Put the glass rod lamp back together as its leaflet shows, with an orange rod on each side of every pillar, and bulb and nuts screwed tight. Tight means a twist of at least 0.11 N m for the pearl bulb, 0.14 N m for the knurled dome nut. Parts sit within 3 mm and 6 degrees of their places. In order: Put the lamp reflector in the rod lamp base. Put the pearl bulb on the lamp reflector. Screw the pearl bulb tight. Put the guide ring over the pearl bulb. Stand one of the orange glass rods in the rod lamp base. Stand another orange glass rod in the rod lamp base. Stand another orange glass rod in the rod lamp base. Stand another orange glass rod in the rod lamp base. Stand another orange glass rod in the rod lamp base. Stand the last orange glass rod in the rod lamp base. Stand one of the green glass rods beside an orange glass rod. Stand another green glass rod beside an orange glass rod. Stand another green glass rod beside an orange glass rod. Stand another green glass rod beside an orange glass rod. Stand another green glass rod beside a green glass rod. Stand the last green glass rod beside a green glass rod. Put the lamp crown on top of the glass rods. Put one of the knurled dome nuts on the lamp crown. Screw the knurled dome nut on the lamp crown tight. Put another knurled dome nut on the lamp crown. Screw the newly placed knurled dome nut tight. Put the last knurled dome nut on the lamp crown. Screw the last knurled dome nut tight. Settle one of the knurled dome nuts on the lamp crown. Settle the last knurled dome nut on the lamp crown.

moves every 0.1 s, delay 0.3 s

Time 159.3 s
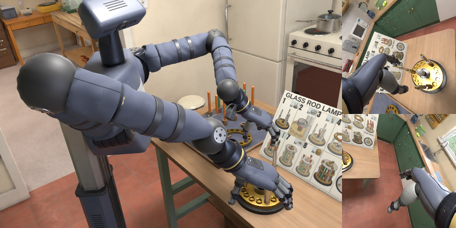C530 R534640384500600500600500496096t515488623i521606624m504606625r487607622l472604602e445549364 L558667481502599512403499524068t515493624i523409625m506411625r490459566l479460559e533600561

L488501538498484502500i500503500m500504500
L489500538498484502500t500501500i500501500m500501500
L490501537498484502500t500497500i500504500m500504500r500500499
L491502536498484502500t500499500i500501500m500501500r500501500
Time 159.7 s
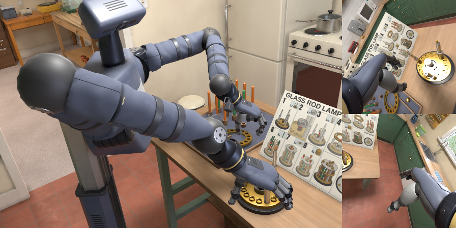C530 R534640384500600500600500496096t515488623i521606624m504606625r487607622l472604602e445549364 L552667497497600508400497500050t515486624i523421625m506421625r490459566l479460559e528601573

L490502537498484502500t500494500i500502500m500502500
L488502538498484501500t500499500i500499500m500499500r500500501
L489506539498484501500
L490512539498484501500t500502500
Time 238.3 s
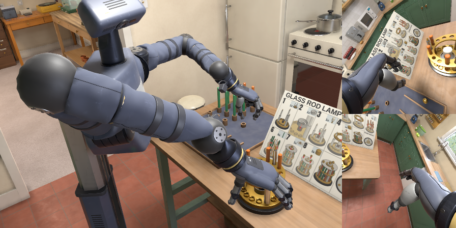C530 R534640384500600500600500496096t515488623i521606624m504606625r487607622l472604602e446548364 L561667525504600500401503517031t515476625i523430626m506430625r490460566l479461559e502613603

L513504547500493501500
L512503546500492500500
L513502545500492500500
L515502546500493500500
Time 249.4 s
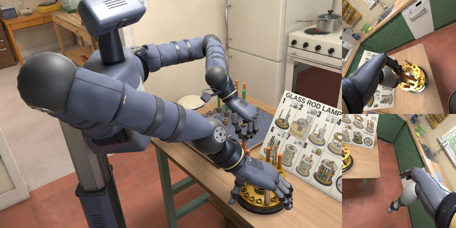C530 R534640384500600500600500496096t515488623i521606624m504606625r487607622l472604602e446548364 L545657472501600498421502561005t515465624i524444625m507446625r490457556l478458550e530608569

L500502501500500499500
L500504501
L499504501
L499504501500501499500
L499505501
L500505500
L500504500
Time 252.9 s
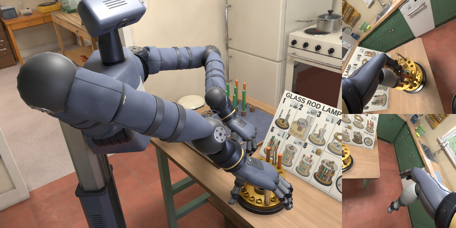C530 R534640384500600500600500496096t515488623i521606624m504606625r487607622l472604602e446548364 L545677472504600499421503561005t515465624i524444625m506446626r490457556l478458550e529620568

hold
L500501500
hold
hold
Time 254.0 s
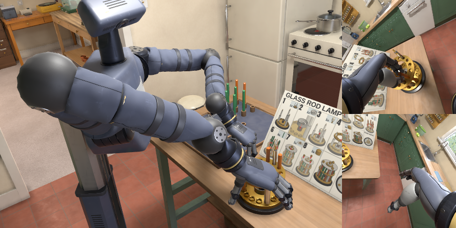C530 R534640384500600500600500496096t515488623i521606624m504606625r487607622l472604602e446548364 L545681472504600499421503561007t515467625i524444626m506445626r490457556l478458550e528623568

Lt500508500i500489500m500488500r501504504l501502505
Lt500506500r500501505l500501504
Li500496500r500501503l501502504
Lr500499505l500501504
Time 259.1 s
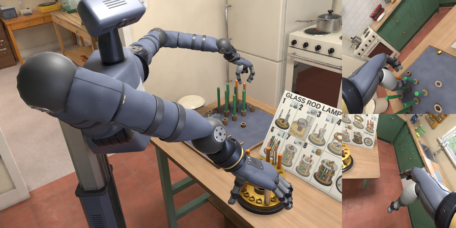C530 R534640384500600500600500496096t515488623i521606624m504606625r487607622l472604602e446548363 L576671618500600500406500467032t515477625i524430626m507430626r490460566l479461559e474607616

L507509530500494500500
L504516524500496499500
L502523517501497499500
L501526509501498500500
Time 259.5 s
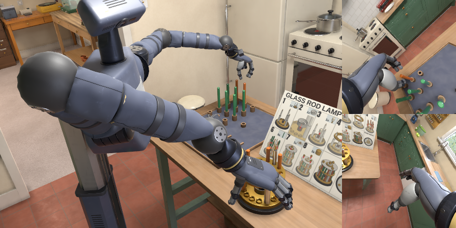C530 R534640384500600500600500496096t515488623i521606624m504606625r487607622l472604602e446548363 L579673632500600500409500458032t515477625i524430626m507430626r490460566l479461559e478608615

L500524504
L500519502
L500512501
hold
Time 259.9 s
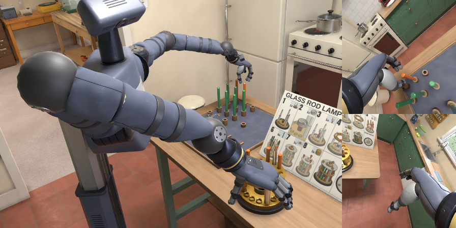C530 R534640384500600500600500496096t515488623i521606624m504606625r487607622l472604602e446548363 L580684638500600500411500455032t515477625i524430626m507430626r490460566l479461559e483612613

hold
hold
hold
hold
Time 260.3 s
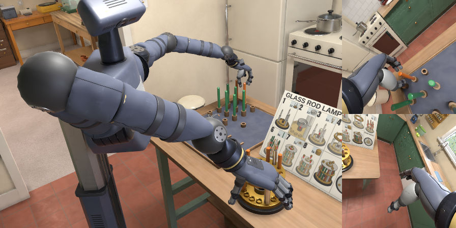C530 R534640384500600500600500496096t515488623i521606624m504606625r487607622l472604602e446548363 L580687638500600500411500454032t515477625i524430626m507430626r490460566l479461559e484613613

Lt500494500i500506500m500506500
hold
Li500506500m500506500
Lt500495500i500506500m500506500
Lt500496500i500506500m500506500
Lt500496500i500506500m500506500
Lt500495500i500506500m500506500
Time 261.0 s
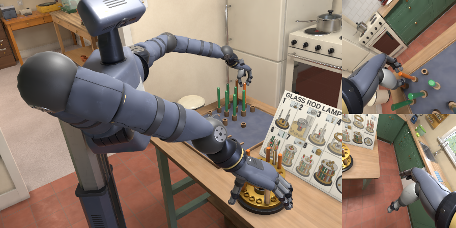C530 R534640384500600500600500496096t515488623i521606624m504606625r487607622l472604602e446548363 L580687638500600500411500454020t515471625i524436626m507436626r490460566l479461559e484613613

Lt500495500i500506500m500506500
Lt500497500m500507500
Lt500496499i499503499m499502499
Lt501491497i498504498m499503498r500500498l500500499
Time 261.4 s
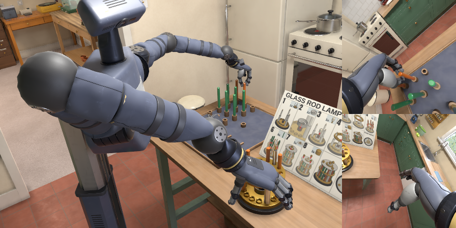C530 R534640384500600500600500496096t515488623i521606624m504606625r487607622l472604602e446548363 L580687638500600500411500454009t515466625i524443626m507443626r490460566l479461559e484613613

Lt501485495i498506497m499504496r500500497l501500497
Li498507497
Lt501486495i498509497m500506497r500500497
Lr500500497l501500497
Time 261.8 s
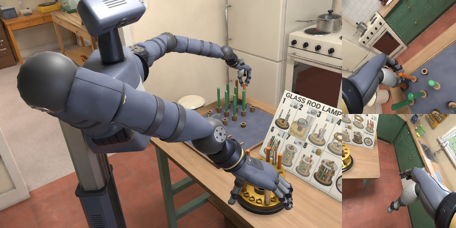C530 R534640384500600500600500496096t515488623i521606624m504606625r487607622l472604602e446548363 L580687638500600500411500454006t515465625i524444626m506446626r490460565l479461559e484613613

Lt502487496
Lr500500497
Lr500500497l500500498
L500499500
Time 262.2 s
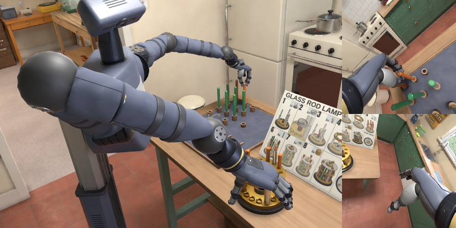C530 R534640384500600500600500496096t515488623i521606624m504606625r487607622l472604602e446548363 L580687638500600500411500454005t515464624i524444626m507446625r490460561l480461555e484613613

L500493500
L499487500r500499498l500499499
L499482500
L500479500
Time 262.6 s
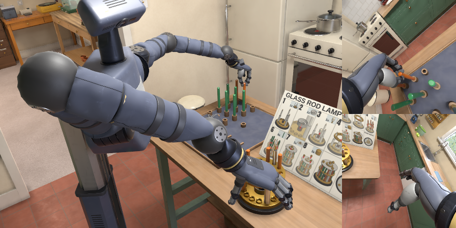C530 R534640384500600500600500496096t515488623i521606624m504606625r487607622l472604602e446548363 L580686638500600500411500454005t515465624i524444626m507446625r490460558l479461553e483612613

L501478500
L501477500r499499499l500499499
L501473499
L500467500
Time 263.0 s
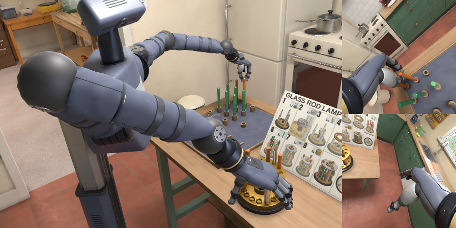C530 R534640384500600500600500496096t515488623i521606624m504606625r487607622l472604602e446548363 L580678639500600501411500454005t515465624i524444626m507446625r491459557l479460552e481610614

L499462501i498509497r500498499l500499499
L499459502
L499459500
L499461497
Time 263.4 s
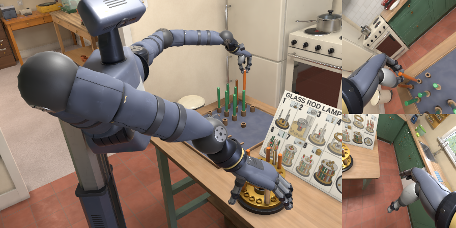C530 R534640384500600500600500496096t515488623i521606624m504606625r487607622l472604602e446548363 L580664639500600501411500454005t515465624i524444626m507446625r490458556l478459551e479607615

L500465494500501500500e500490500
Re499501501 L500471490500502500500
L499479483500503500500e498495501
Re499502501 L497487475500505500500
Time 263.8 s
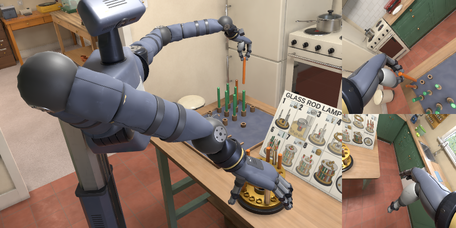C530 R534640384500600500600500496096t515488623i521606624m504606625r487607622l472604602e447547363 L580647638500600501411501455005t515465624i524444626m507446625r490457556l478458550e478604615

L497492468500507500500
L496498463500507501500
L497497458499508500500
L496499455499509500500e496496501
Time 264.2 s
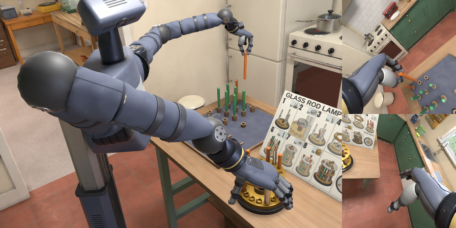C530 R534641384500600500600500496096t515488623i521606624m504606625r487607622l472604602e446548363 L579641627500600501408501461005t515465624i524444626m507446625r490457556l478458550e477603616

L495498454500510500500m499505498
L494497454500510500500
L494498454499510500500
L495497454499510500500
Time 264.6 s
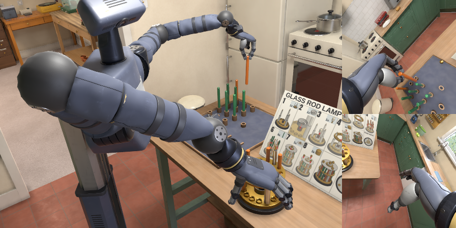C530 R534640384500600500600500496096t515488623i521606624m504606625r487607622l472604602e447547363 L578640608501600501403501474004t515465624i524444626m506446625r490457556l478458550e475602616

L495498454500510500500
L495499454500510500500
L496499452500510500500
L496498451500510500500e515495494
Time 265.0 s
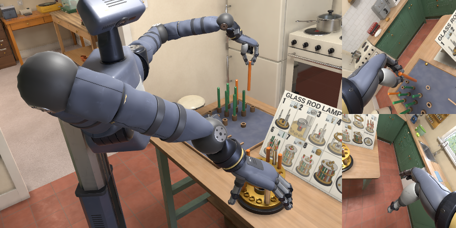C530 R534640384500600500600500496096t515488623i521606624m504606625r487607622l472604602e447548363 L576639591501600501401501487004t515465624i524444626m506446625r490457556l478458550e476602616

Re498502502 L496497451499510500500
L497495452499510500500e519495491
L497496453500510500500
L496495454500510500500
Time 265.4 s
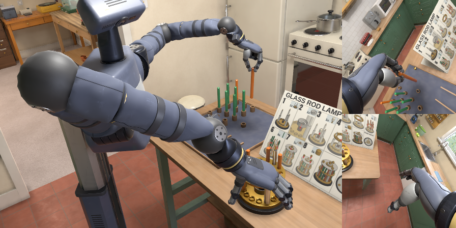C530 R534640384500600500600500496096t515488623i521606624m504606625r487607622l472604602e447547363 L575638570502600501400501502004t515464624i524444626m506446625r490457556l478458550e482602614

L495499454499510501500
L496499454499510500500
L496498453500509500500
L496497451500509500500i498510496m500504498
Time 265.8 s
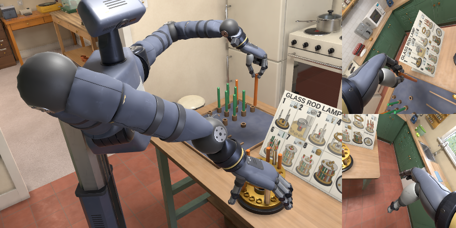C530 R534640384500600500600500496096t515488623i521606624m504606625r487607622l472604602e446548364 L574637546501600500402501519004t515464624i524444626m506446625r490457556l478458550e493600609

L495497451500510500500e526493480
L495496453499510499500
L494495455499510499500
L494497455500510500500
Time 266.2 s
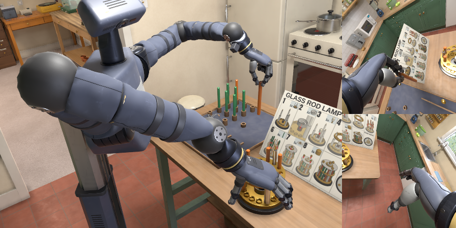C530 R534640384500600500600500496096t515488623i521606624m504606625r487607622l472604602e446548363 L572636525501600500406501533004t515464624i524445626m506446625r490457556l478458550e505598601

L495498453500510500500
L497499450500510500500
L497498451499509500500e523494467
L496497452499509500500
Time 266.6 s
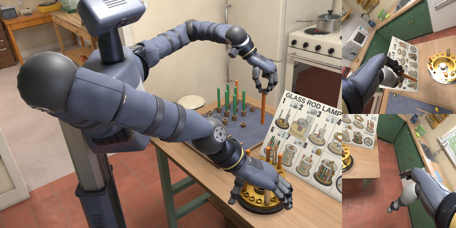C530 R534640384500600500600500496096t515488623i521606624m504606625r487607622l472604602e446548363 L571635505502600500412502547004t514464624i525445626m506446625r490457556l478458550e516596590

L495498453499510499500
L495498454500510499500
L495497457500509500500
L496496460499509500500
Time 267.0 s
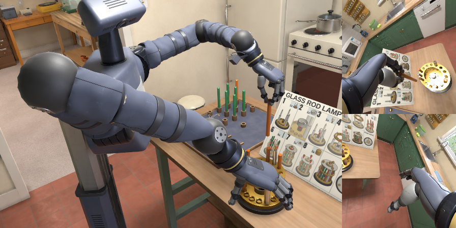C530 R534640384500600500600500496096t515488623i521606624m504606625r487607622l472604602e446548363 L570634483502600499419502559004t514464624i525445626m506446625r490457556l478458550e526594576

L497498465499508499500
L498500470499507499500
L499507476500505500500
L499515482500504500500
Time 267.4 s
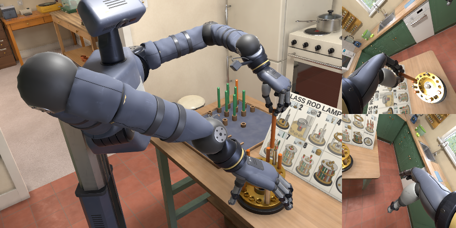C530 R534640384500600500600500496096t515488623i521606624m504606625r487607622l472604602e446548363 L568633466502600499428502570004t514464624i525445626m506446625r490457556l478458550e532594562

L499522490
L500526496
L500527500
L500525501
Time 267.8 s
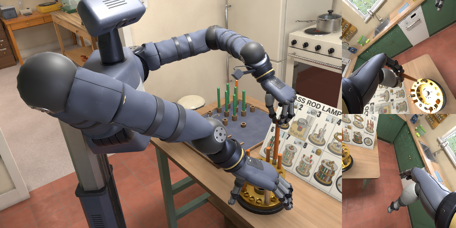C530 R534640384500600500600500496096t515488623i521606624m504606625r487607622l472604602e446548363 L568639457502600499433502574004t514464624i525445626m506446625r490457556l478458550e534597555

L500525501
L499525500
L499520500t503486495i497510496m500503499
L500514500
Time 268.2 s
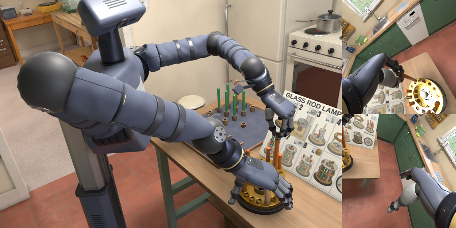C530 R534640384500600500600500496096t515488623i521606624m504606625r487607622l472604602e446548363 L568650457502600498433502574004t514464624i525445626m506446625r490457556l478458550e534603555

L500506500
L499502500
hold
L500500500
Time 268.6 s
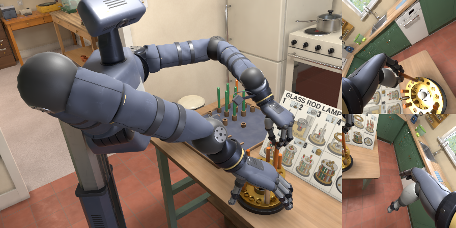C530 R534640384500600500600500496096t515488623i521606624m504606625r487607622l472604602e446548363 L568657457502600498432502574004t514464624i524445626m506446626r490457556l478458550e534606555

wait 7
L500501500500500499500
L499502500499500499500
L498503500499501499500
L499502500499501499500
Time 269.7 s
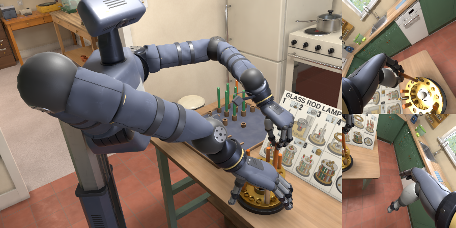C530 R534640384500600500600500496096t515488623i521606624m504606625r487607622l472604602e446548363 L568657457502600498432503574004t514464624i524445626m506446626r490457556l478458550e534607555

L499501500499500499500
hold
hold
hold
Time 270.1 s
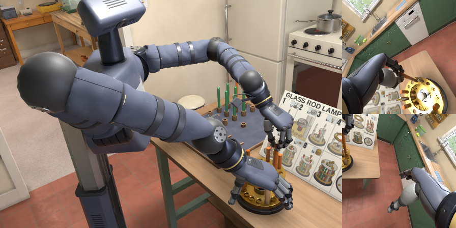C530 R534640384500600500600500496096t515488623i521606624m504606625r487607622l472604602e446548363 L568658457504600497433505574004t514464624i524445626m506446626r490457556l478458550e534608556

hold
hold
hold
L500501500
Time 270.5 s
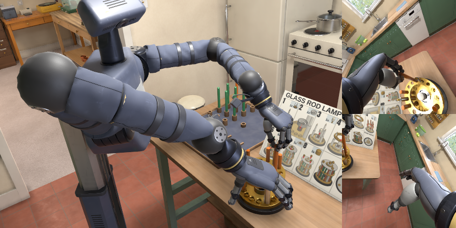C530 R534640384500600500600500496096t515488623i521606624m504606625r487607622l472604602e446548363 L568658457504600497433505574004t514464624i524445626m506446626r490457556l478458550e534608556

L500503500
L500505500
L500505500
L500505501
L500504501
L500504500
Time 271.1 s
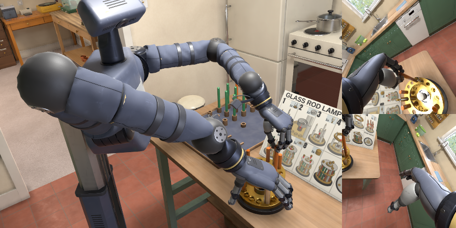C530 R534640384500600500600500496096t515488623i521606624m504606625r487607622l472604602e446548363 L568660457504600497433505574004t514464624i524445626m506446626r490457556l478458550e534608556

L499504500
L499503500
Lt504487496i497511496m500504498
hold
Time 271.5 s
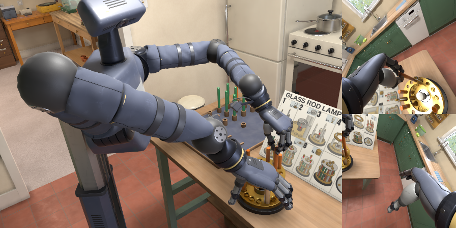C530 R534640384500600500600500496096t515488623i521606624m504606625r487607622l472604602e446548363 L568662457504600497433505574004t514464624i524445626m506446626r490457556l478458550e534610556

hold
hold
L500503500
L500508499
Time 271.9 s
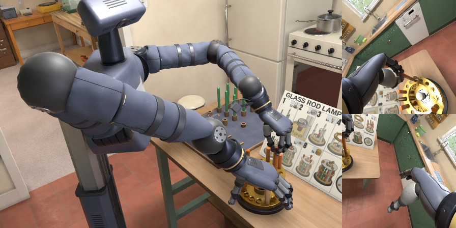C530 R534640384500600500600500496096t515488623i521606624m504606625r487607622l472604602e446548363 L568663457504600497433505574004t515464624i524444626m506446626r490457556l478458550e534610556

L500511500
L500512500500500499500
L500513501
L499514500
